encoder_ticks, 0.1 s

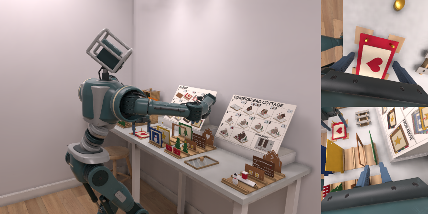R joints 82 39 -79 70 -67 72 -62, 587 -148 149, 7 60 -79, 100 -5 6, 28. L joints 102 45 -124 114 -92 64 154, 401 198 23, -1 0 -100, 100 -5 -1, 110. Torso joints 352. Base. Camera -619 -1310 574, 61 77 -20, 79 -61 3
2984,2487,1152,2840,1283,2864,1341,28,3210,2563,640,3345,1003,2771,3795,110,352,0,0,2048

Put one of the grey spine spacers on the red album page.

2984,2487,1152,2840,1283,2864,1341,28,3230,2572,652,3351,1025,2792,3785,110,352,0,0,2048
